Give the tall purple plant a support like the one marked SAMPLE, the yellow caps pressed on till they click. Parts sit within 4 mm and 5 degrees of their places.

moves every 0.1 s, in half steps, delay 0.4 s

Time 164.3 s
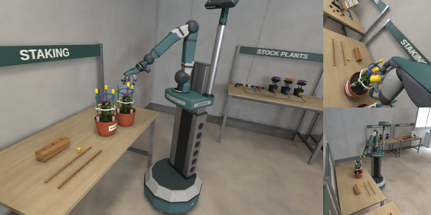C522 R446586553484599505405486471006t517531606i518561608m507546562e548482576

R476512607520508497500
R476512607518508499500
R474512608517508497500
R474514606518506496500
R477514603517504495500
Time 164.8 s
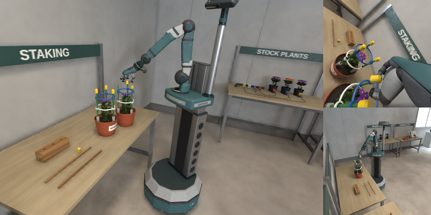C522 R439588580486596523404492475006t517531606i518561608m507546562e542482575

R482510585513504496500
R488508565511502497500
R492504538
hold
Rt501507497i502491496
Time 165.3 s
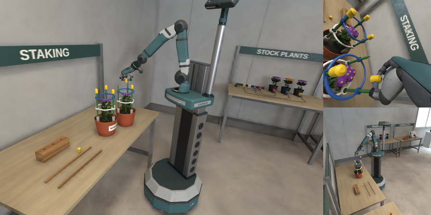C522 R433592606491592538402499479006t517531606i518561608m507546562e530483578

Rt500503498i501494497
Ri501495497
hold
hold
R516508499500502506500t500502499
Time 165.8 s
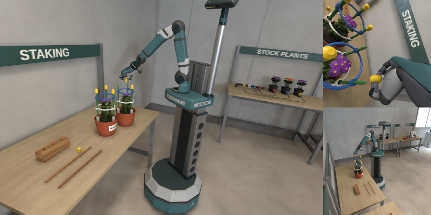C522 R431592613491591542402500479006t518531607i518561608m507546562e526484580

R528516498501504510500
R521524499
R508528500
R500526500
R500520500
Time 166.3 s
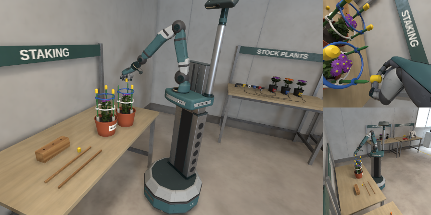C522 R432593613490590542402499480006t518532606i518561608m507546562e527484580

R500510500
Ri501494498
R500504500t500504498i501493497
Rt500505498i501492497
Rt501506497i502491496
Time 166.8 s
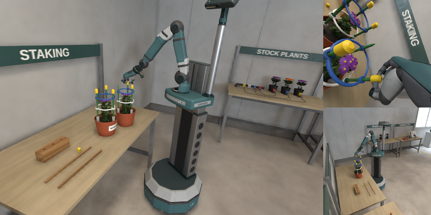C522 R435599612488590542402496481007t518532606i518561607m507546562e524485581

Rt501507497i502490496
Rt500506498i501492497
R500502500t500502499i500497499
R500494497t500499500i500501500
R504468485500496500500t500496502i500503500
R508436473500494500500t499495501i499505500
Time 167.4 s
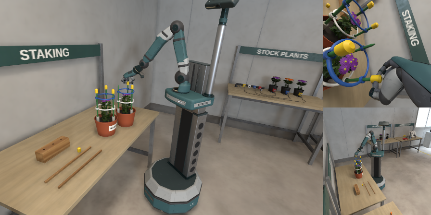C522 R435599612488590542402496481006t518532606i518561607m507546562e524485581

R508412468501492501500t499492500i499509499m500499505
R501404466503488500500i499507500m500499506
R488418453504482499500t500497499i500503500m500500506
R474438433506476500500m500500506
R466462416506472503500m500499505
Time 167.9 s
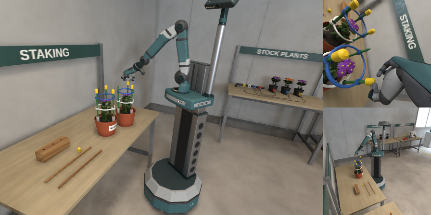C522 R436590608486590542403496478013t517527608i517566608m507546562e531483579

R463478405504470501500t500501500m500499504
R461490399504470501500
R461496396503470503500
R461500393503472503500
R462502395504472504500
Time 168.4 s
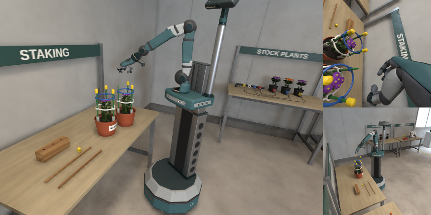C522 R432573595478588543408496461020t517523607i517571608m507544572e544482575

R461506393504472504500
R462512395504474504500
R462522398504476504500
R463530399503476506500
R465540400503478506500
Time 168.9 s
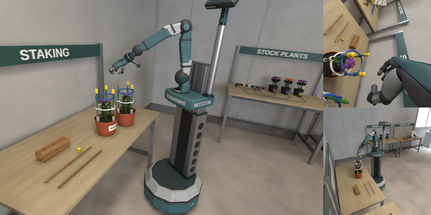C522 R420571566464585539423497436019t517523607i517571608m507544574e537482574

R466550405503480506500
R470562412504480504500
R472570419504482504500
R474578425501484504500
R477586430501486504500
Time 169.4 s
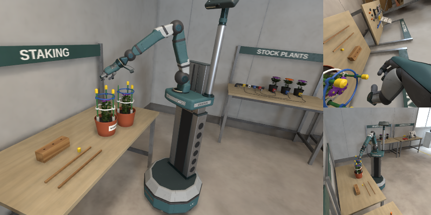C522 R410578541453582533439497421019t517523607i517571608m507544574e522485569

R480592439501488504500
R482594447501488504500
R485596450501490504500
R485598450501490504500
R484600452503490506500
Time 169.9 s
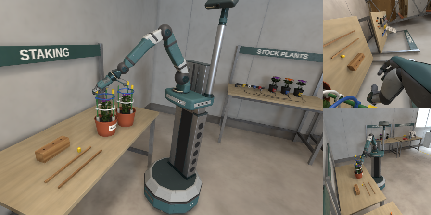C522 R402598521446579529451498413019t517523607i517571608m507544574e504494559

R485600453503490506500
R485598453501490504500
R485598453501492504500
R484598454501492504500
R484598454501492504500
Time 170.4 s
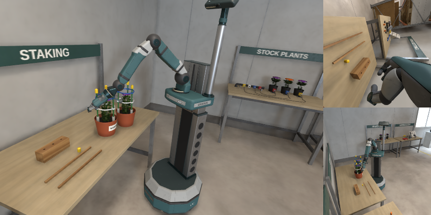C522 R397623509441576525460499409019t517523607i517571608m507544574e487509548

R485598453501490504500
R487598455503492506500
R487598455501492504500
R487596455501492504500
R489580463501494504500
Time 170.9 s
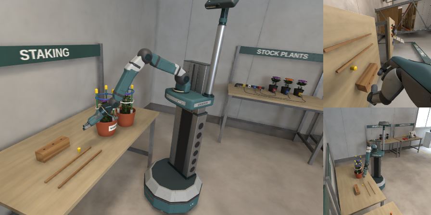C522 R392646498437574522466499406019t517523607i517571608m507544574e475531538

R493558473500496503500
R499532484500496503500
R502512493
hold
hold
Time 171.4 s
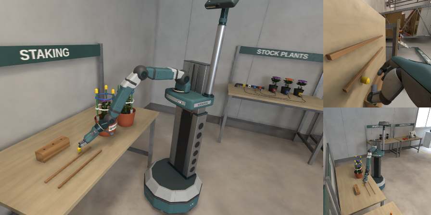C522 R388670487433572519473501404019t517523607i517571608m507544574e471557531

hold
R483516503500502500500
R467532507499504499500
R466534508499504499500
R473526507499504501500
R479520507
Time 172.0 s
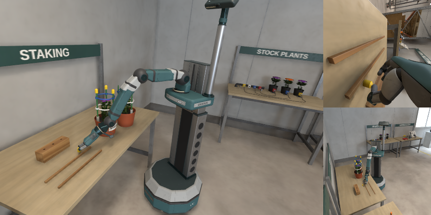C522 R387674484432571518474500403019t517523607i517571608m507544574e471562530

R483516505500502500500
R490510501
hold
Rm499500502
hold
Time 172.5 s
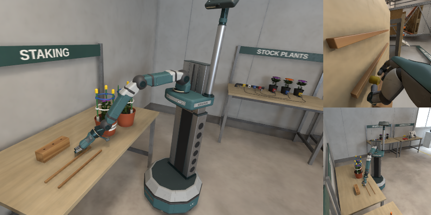C522 R380681486432571520471500404019t517523607i517571608m507544574e470574532

Rt501505500i500495500
Rm500500501
Ri501495500
Ri500495500
Rt500501500i500495500
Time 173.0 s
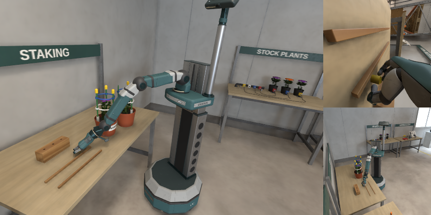C522 R378682486433571521470500404018t517524607i517571608m506543573e470576533

Rt500502500i501495500
Rt500503500i501495500
Rt500500499i500498499
Rt500504498i500495497m500501499
Rt500508496i501492495m501500497
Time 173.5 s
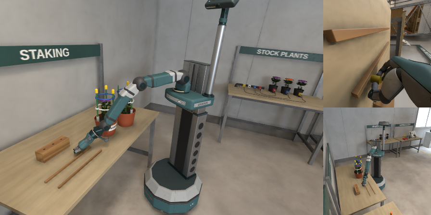C522 R378682486433571521470500404009t518529607i518562608m506543573e470576533

Rt501509496i502491495m500500497
R501502501t501510496i502490496m500500497
Rm500500497
Rm500500497
Ri502489495m500500497
R500496500
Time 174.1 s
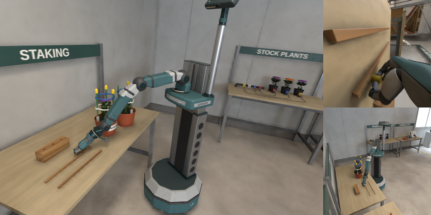C522 R378683486433571521470500404006t518531606i518560607m506543571e470576533

R501468501m500500497
R506434503t501507496i501491495
R515412507t501506497m500501498
R524406513t501505497i501492496m500501498
R529404516t501506497m500501499
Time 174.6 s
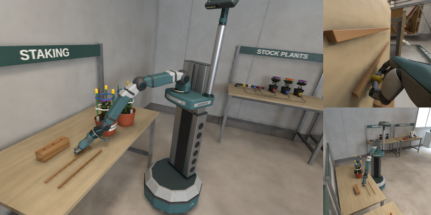C522 R379682486433571521470500404005t518532606i519561608m506544566e470575533

R535402519t500507496i501491495
R536400520t500508496i501490495
R536400520
R536400520501500499500t501509496
R536398520
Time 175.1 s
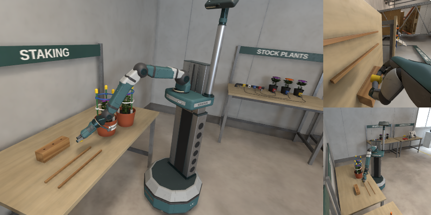C522 R384661489432571520471500404006t518531607i519561608m506545563e471550533

R538398522
R538400522500500500500
R536402526
R535402530
R532404539501502499500
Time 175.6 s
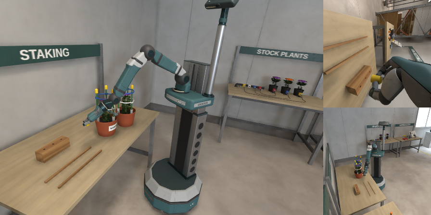C522 R394634493432571520471500404006t518532607i518561608m506545563e481523538

R530408549501504499500
R527416563501508499500
R523426575500510500500
R516440588500514500500
R508456598501516499500
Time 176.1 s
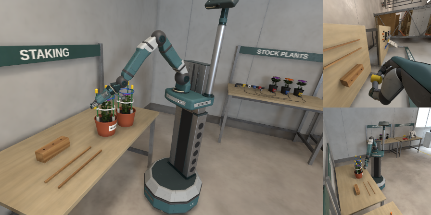C522 R403610499432571520471500404006t518532607i518561608m506545563e496502548

R500474606501520499500
R495486610500522500500
R495496613500522500500
R495500613501522499500
R500502615501522499500
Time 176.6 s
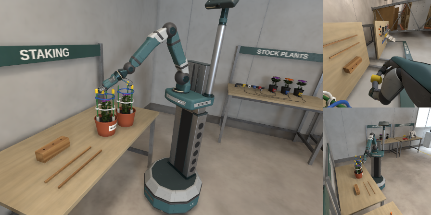C522 R410590518434571526463500407006t518532607i518561608m506545563e512490561

R502506615500522500500
R508506615501524501500
R515508613500524500500
R519510612501524499500
R522512606503522500500
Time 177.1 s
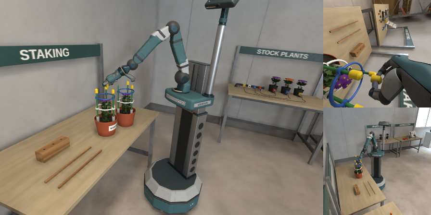C522 R410588549442571539444500417006t518532607i518561608m506545563e516487569

R523510589501520501500
R519508568500516500500
R511504540
R504502518t501507496
Rt500504498i501493497
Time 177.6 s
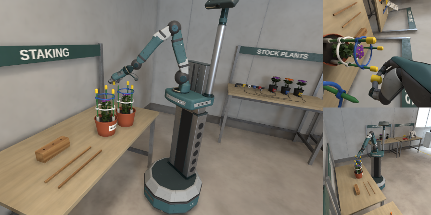C522 R415591578451571551428500430006t518531607i518561608m506545563e519486575

Rt500503498i501494497
hold
hold
hold
R508508506503500503500
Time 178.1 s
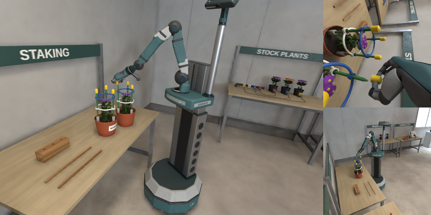C522 R417592587454571554424500435006t518531607i518561608m506545563e520485576

R515518510503500506500
R513524507
R503526503
R499522501
R500518500500500500500
hold
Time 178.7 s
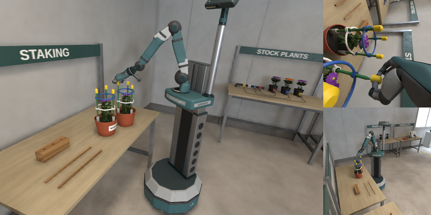C522 R419593588454570555424500436006t518531607i518561608m506545563e519486577

hold
Rt500504498i501493496
Rt500505498i502492496
Rt500506497i502491495
Rt500507497i502490495
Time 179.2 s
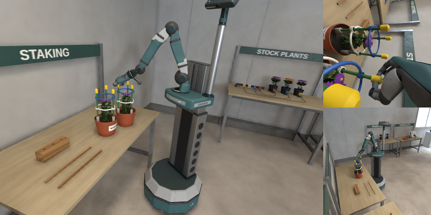C522 R420598588453569555423499436006t518532606i518561608m506545563e515487577

Rt501508496i502489494
Rt500506497i501492496
R500500500t500502499i500497499
R503494497t500499500i500501500
R514476483500496500500t500496500i500503500
R527458465500492500500t500495500i500505500
R531450445497490497500t497488500i498513499m500499505
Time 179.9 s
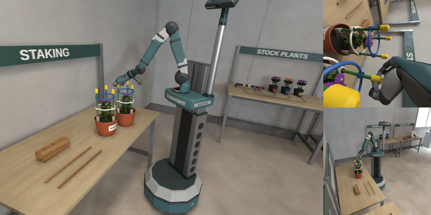C522 R420598588453569555423499436006t518532606i518561608m506545563e515487577

R524452430493488493500t499492500i499511500m500498507
R511460420490488490500t499494500i499506500m500499507
R501464412489488489500t500499500m500500506
R497466408489488486500
R497470411489490486500m500500503
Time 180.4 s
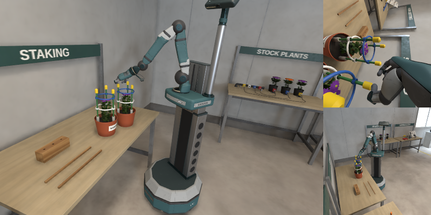C522 R424591581451570552427499432016t517525607i517568608m506544564e526484575

R498476426492492489500
R498484443493494493500
R501492466496496496500
hold
R500498494
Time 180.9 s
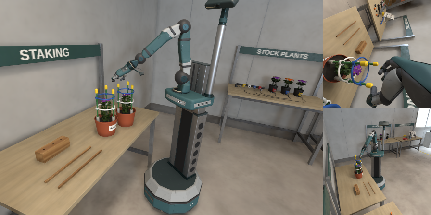C522 R426582559454579540434500425024t516519607i516574608m506543573e534483573

hold
hold
hold
hold
hold
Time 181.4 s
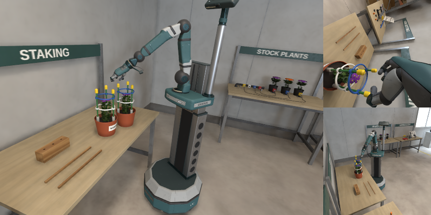C522 R426579552456582537437500423024t516519607i516574608m506543574e534483573

hold
hold
hold
hold
hold
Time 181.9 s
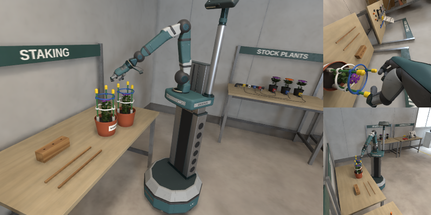C522 R426579551456582537437500423024t516519607i516574608m506543574e534483573

hold
hold
hold
hold
hold
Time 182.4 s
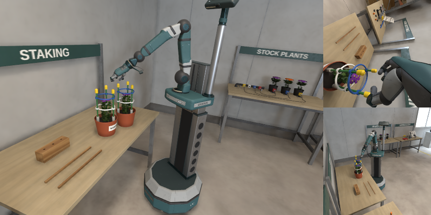C522 R426579551456582537437500423024t516519607i516574608m506543574e534483573

done
